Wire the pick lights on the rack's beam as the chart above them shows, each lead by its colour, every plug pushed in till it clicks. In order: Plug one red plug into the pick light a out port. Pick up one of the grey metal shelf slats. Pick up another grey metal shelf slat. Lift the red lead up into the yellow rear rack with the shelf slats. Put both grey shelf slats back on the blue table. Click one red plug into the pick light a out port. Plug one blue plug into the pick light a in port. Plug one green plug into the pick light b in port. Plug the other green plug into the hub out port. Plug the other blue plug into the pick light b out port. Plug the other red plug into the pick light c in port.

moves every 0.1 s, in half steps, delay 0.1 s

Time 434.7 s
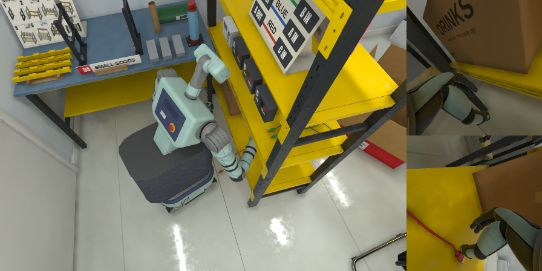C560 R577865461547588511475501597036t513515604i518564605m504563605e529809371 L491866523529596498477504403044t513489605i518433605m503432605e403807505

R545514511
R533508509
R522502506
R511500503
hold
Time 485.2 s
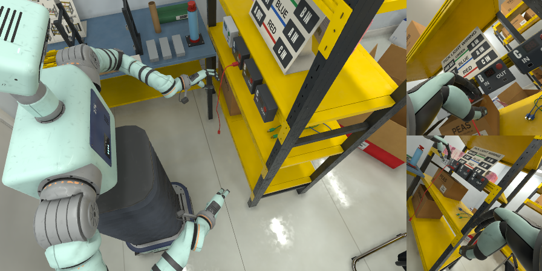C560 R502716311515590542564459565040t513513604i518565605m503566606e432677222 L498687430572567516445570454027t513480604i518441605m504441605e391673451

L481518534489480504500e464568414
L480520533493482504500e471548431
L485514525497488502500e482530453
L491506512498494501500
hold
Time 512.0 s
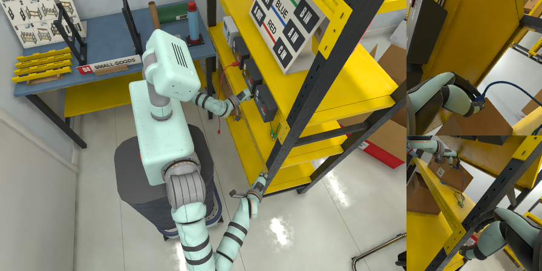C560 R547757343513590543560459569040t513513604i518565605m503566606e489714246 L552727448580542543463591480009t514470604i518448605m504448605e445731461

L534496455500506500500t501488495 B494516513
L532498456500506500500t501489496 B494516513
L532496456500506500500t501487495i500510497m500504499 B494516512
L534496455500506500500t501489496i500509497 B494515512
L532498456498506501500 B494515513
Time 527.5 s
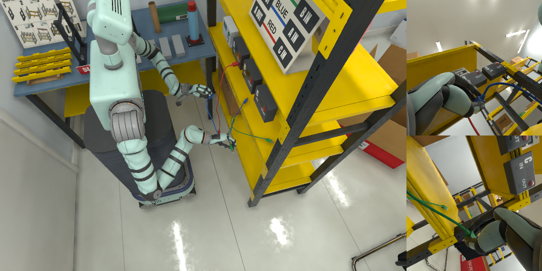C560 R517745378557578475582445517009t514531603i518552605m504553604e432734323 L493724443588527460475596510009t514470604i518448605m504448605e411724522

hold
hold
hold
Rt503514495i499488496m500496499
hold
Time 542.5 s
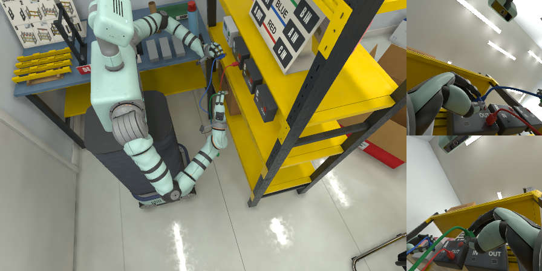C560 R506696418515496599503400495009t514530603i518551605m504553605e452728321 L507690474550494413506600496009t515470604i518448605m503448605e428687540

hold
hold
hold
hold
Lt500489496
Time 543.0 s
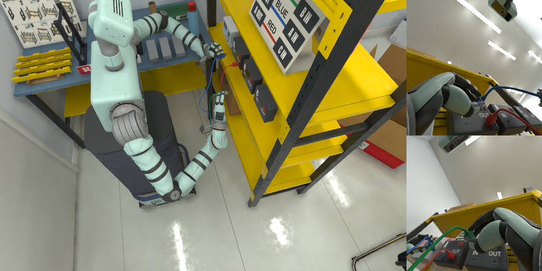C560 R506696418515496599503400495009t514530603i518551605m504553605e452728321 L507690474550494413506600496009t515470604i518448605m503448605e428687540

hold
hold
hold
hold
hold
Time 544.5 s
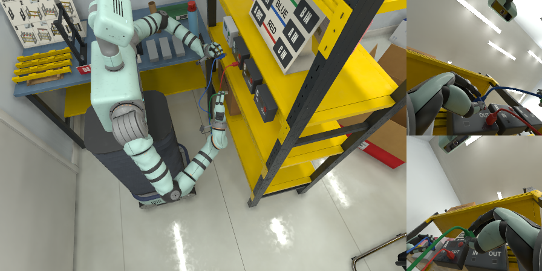C560 R506696418515496599503400495009t514530603i518551605m504553605e452728321 L507690474550494413506600496009t514470604i518448605m503448605e428687540

hold
hold
hold
hold
hold
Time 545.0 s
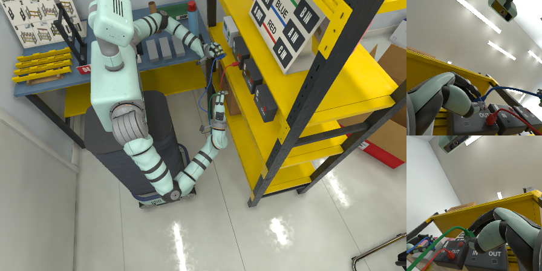C560 R506696418515496599503400495009t514530603i518551605m504553605e452728321 L507690474550494413506600496009t514470604i518448605m503448605e428687540

Rt501515494
hold
hold
hold
hold
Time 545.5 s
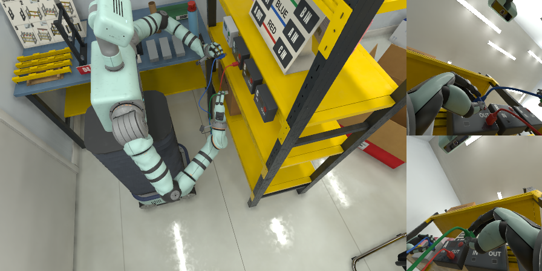C560 R506696418515496599503400495009t514530603i518551605m504553605e452728321 L507690474550494413506600496009t514470604i518448605m503448605e428687540

hold
hold
hold
hold
hold
R498496501 L496498500500496500500
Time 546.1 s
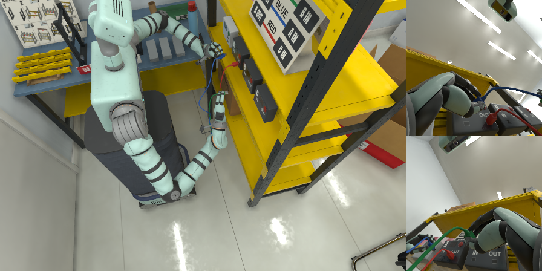C560 R506696418515496599503400495009t514530603i518551605m504553605e452728321 L507690474550494413506600496009t514470604i518448605m503448605e428687540

L495498503501492502500
R499496503 L493496504501490502500
R501494506501498502500 L491496505500486500500
R501494509 L489496509498482501500
R502496511t503515494 L489496509498480501500e479498508
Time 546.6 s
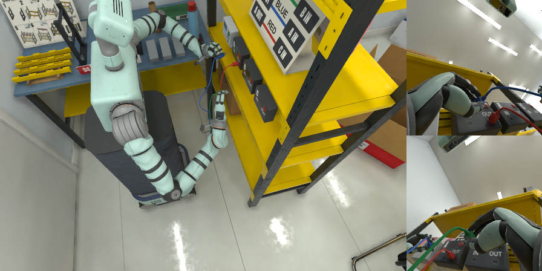C560 R507695419515496599504400495009t514530603i518551605m504553605e453728322 L506690475557494418506600497009t514470604i518448605m503448605e425687541

R503496510502500499500 L489496509500478500500
R502494508 L491496508500478500500
R502494508 L491496508500478500500
R502496508501498502500 L490496511500478500500
R502496508 L490496511500478500500
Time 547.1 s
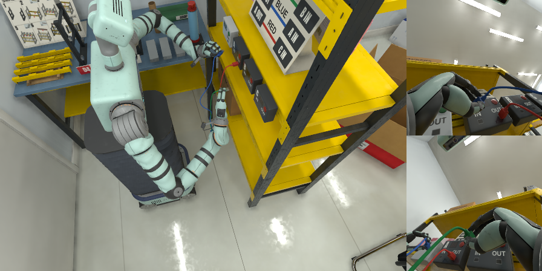C560 R508695422514495599504400494009t514530603i518551605m504553605e455728325 L504689479573494432505600498009t514470604i518448605m503448605e418687544

R501494506 L492494509500478500500
R501494506 L493494508498478501500
R502496508 L493496508498480501500
R502496508503498501500 L493496508500480500500
R504496507 L493494508500478500500
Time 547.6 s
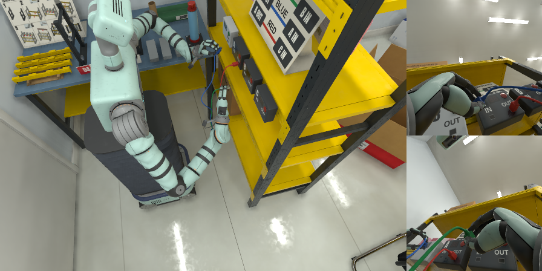C560 R509694424513494599504400494009t514530603i518551605m504553605e457728327 L502689483585495448505600498009t514470604i518448605m503448605e412689544

R504494507 L493494508500478500500e489506502
R504492507 L493494508500478500500
R506494506500498500500 L495494507500478500500
R506494506 L496494509500478500500
R503494505 L496494509498478501500
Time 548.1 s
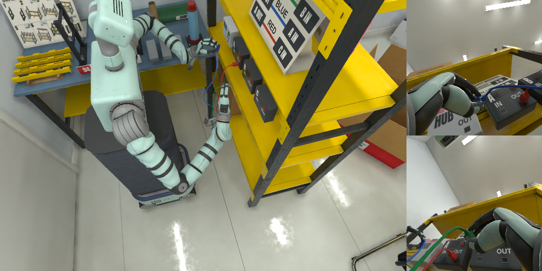C560 R511693427512493599505400492009t514530603i518551605m504553605e460729329 L501688486594496468504600499009t514470604i518448605m503448605e409692544

R503494505503500501500 L497494511498478501500
R504494507 L497494511500478500500
R506496506 L496494509501478502500
R506496506500498500500 L496494509501478502500
R506494506 L499494510500478500500
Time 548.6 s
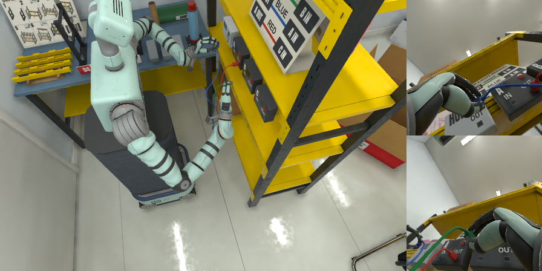C560 R512693429511492599505401491009t514530603i518551605m504553605e461729332 L500688490599497488503600500009t514470604i518448605m503448605e406696543

R505494504 L501494509500478500500
R505496504501500502500 L500494512500478500500
R503496505 L499494510500478500500
R503494505 L500492512500478500500e507520489
R506494506502498499500 L499492514500478500500
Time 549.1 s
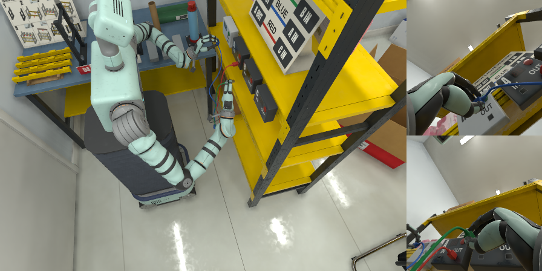C560 R514692431510492599506401491009t514530603i518551605m504553605e464728334 L500687494600498510502600501009t514470604i518448605m503448605e406703540

R506494506 L501494513498478501500
R505496504501498502500 L501494513498478501500
R505496504 L501494513500478500500
R505494504 L503492517500478500500
R506494506 L507494519501478502500
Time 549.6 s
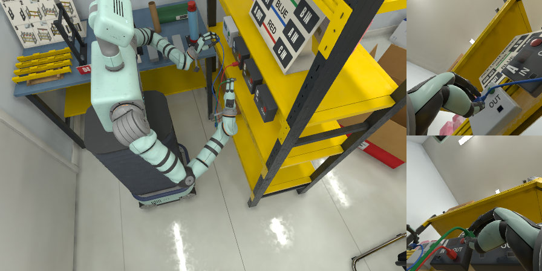C560 R516692432509491599507401490009t514530603i518551605m504553605e466728336 L500686499595499530501600500009t514470604i518448605m503448605e407709536

R507496505 L510494522500478500500
R506496503 L514494520500478500500
R505496504503498501500 L516494519500480500500
R505496504 L514496515498484501500
R504494502 L510496513498488501500
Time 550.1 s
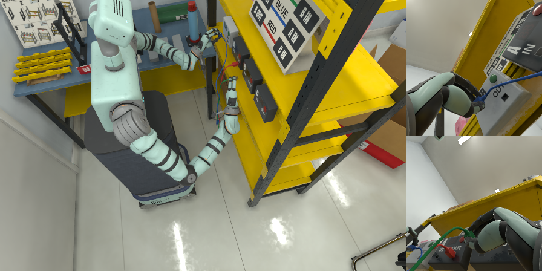C560 R518691434508490599507401489009t514530603i518551605m504553605e468727338 L504685506587499549500600501009t514470604i518448605m503448605e411715531

R503494501 L505496509500490500500
L502494503
Lt500490497i499508497m501505498
hold
hold
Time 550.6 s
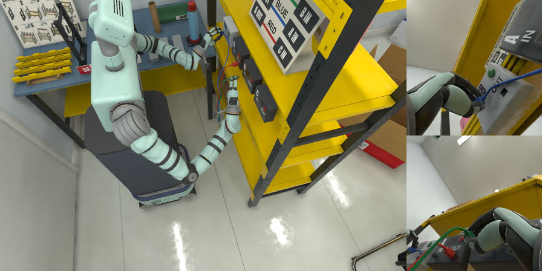C560 R520691435508490599507401489009t514530603i518551605m504553605e469727339 L505685508583500555500600500009t514470604i518448605m503448605e413717529

L497498499
hold
Lt501488496m500504498
hold
hold
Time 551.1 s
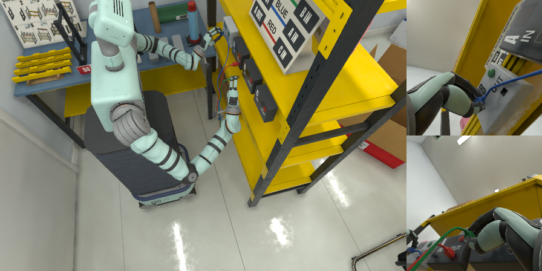C560 R520691435508490599507401489009t514530603i518551605m504553605e469727339 L505685508583500555500600500010t513471604i518449605m504449605e413717529

hold
hold
hold
hold
hold
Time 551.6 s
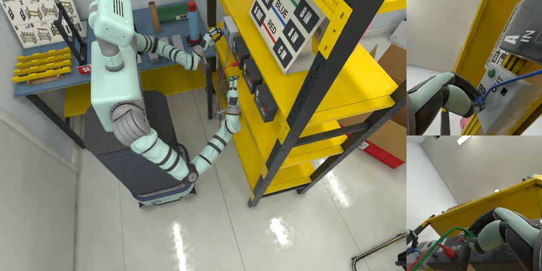C560 R520691435508490599507401489009t514530603i518551605m504553605e469727339 L505685508583500555500600500010t513471604i517449605m504449605e413717529

hold
hold
hold
hold
hold
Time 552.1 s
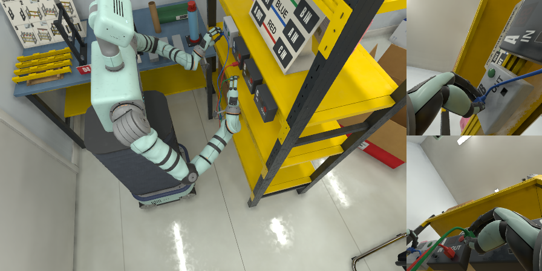C560 R520691435508490599507401489009t514530603i518551605m504553605e469727339 L505685508583500555500600500010t513471604i517449605m504449605e413717529

hold
hold
Lt502488496i500506498
hold
hold
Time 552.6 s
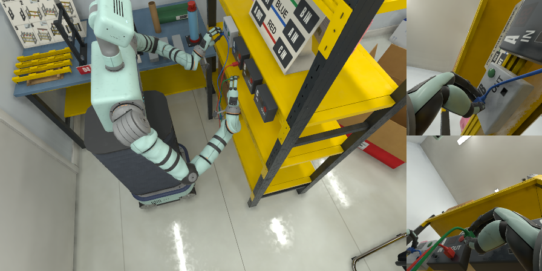C560 R520691435508490599507401489009t514530603i518551605m504553605e469727339 L505685508583500555500600500010t513471604i518449605m504449605e413717529

hold
hold
Rt504516494
hold
hold
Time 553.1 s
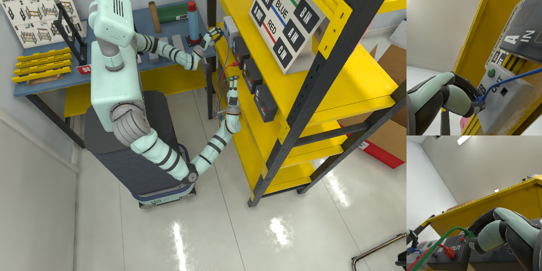C560 R520691435508490599507401489009t514530603i518551605m504553605e469727339 L505685508583500555500600500010t514471604i518449605m504449605e413717529

hold
hold
hold
hold
hold
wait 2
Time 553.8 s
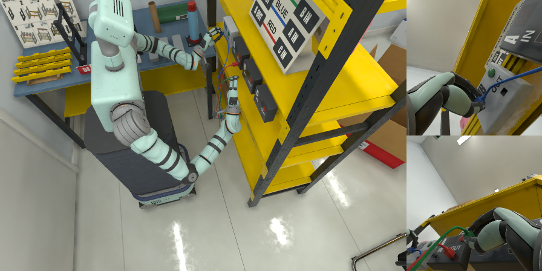C560 R520691435508490599507401489009t515531603i518551605m504553605e469727339 L505685508583500555500600500010t514471604i518449605m504449605e413717529

hold
L502496499500496500500
L506498499500494500500
Rt502516493m500497499 L507498500500492500500
L507496500500492500500
L504496500500494500500
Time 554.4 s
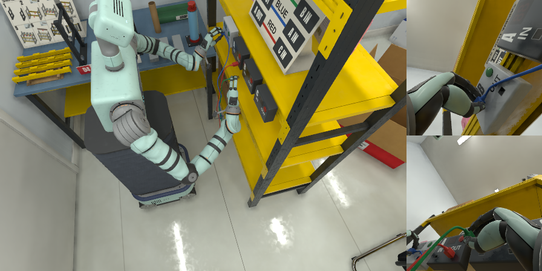C560 R520691435508490599507401489009t515531603i518551605m504553605e469727339 L507685508581500559500600500010t514471604i518449605m504449605e414718527

L502496499500496500500
L502496499500496500500
L503498501500496500500
L505498501500496500500t502486495
Lt502484494i499508498m500505498
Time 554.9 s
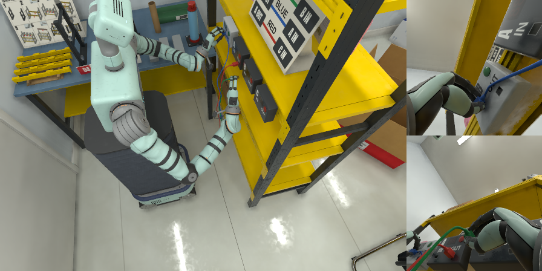C560 R519691435508490599507401489009t515531603i518551605m504553605e469727339 L508685508578500563500600500010t514471604i518449605m504449605e416720524

Rt502515494 L505496501t503483493i499509497
L508496502t503482493
L508496502500502500500i500510497e507488508
hold
L506498503500504500500
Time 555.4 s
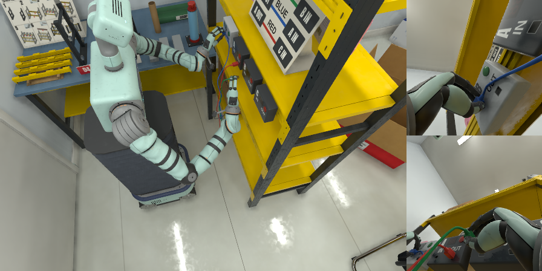C560 R519691435508489599507401489009t514531603i518551605m504553605e469727339 L508685508578500563500600500009t513470604i517449605m504449605e417720524

L506498503500508500500
L506498503501508502500
L508498502501508502500
hold
L507498500
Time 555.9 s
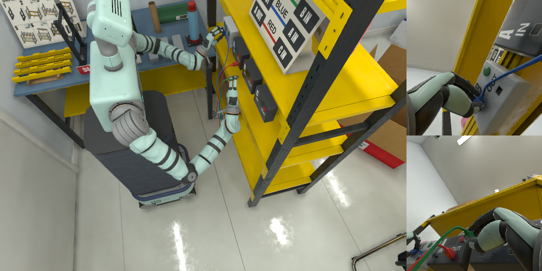C560 R519691435508490599507401489009t514531603i518551605m504553605e469726339 L508685509581500558500600501009t513470604i518449605m504449605e416717527

L507498500500500500500
hold
hold
hold
Lt505480491i499512495m500507497
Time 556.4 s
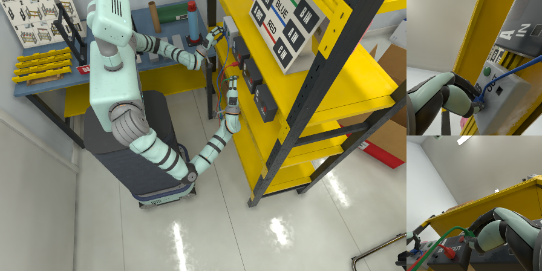C560 R519691435508490599507401489009t514531603i518551605m504553605e469726339 L508685509582500558500600501009t513470604i518449605m504449605e416717527

Lt505478491i499513495
Lt505478490
hold
hold
L502496499i500514495
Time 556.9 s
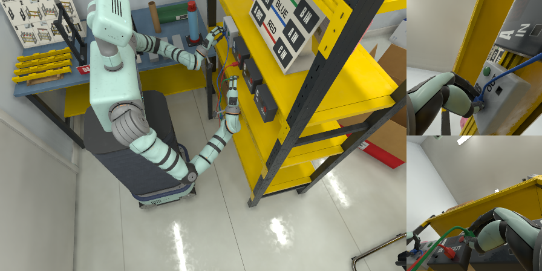C560 R519691435508490599507401489009t514531603i518551605m504553605e469726339 L508685509582500558500600500008t513470603i517449605m503449605e416717527

L497496495
L491496492500504500500
L484496488500508500500
L478496485500512500500t501486495i501511496m500504498
R495496499 L476498482500518500500t500486495
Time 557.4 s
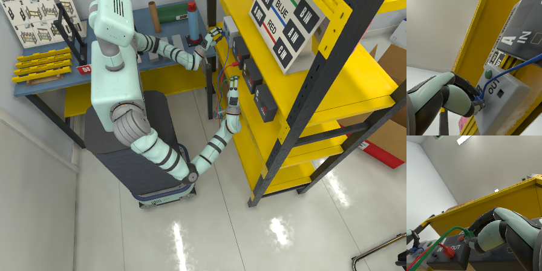C560 R520691435508490599507401489009t514531603i518551605m504553605e469726339 L507685507584500554499600500008t516469603i517448605m503449605e414716528

L480500482502522499500i500511496
L484500481502522499500
L487500482500522500500
Rt501515494 L489498481501522502500
L490498483501522502500
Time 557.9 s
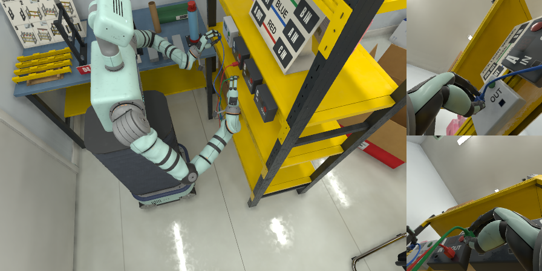C560 R520691435508490599507401489009t514531603i518551605m504553605e469726339 L503685502593500536499600501009t515470604i518448605m503449605e409711534

L491500484500522500500
L494498485500522500500
L495498484500522500500
L494500482500522500500t499485494e500470516
L494498485500522500500
